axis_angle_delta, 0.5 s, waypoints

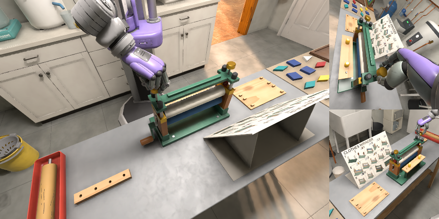R 641 198 285, 0 -1 -100, 28 96 -1, 24, tips 15 26 122, 25 65 123, 6 65 123, -8 28 65, -17 31 56. Base. Camera 991 240 586, -65 -4 -76, 2 100 -7

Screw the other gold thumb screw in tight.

position: 0.0 0.0 -0.5; gripper: 0.9; thumb: 0.2 2.6 -1.0; index: -0.3 -1.6 -0.4; middle: -0.1 -1.3 -0.5; ring: 0.0 0.0 -0.2; little: 0.1 0.0 0.1
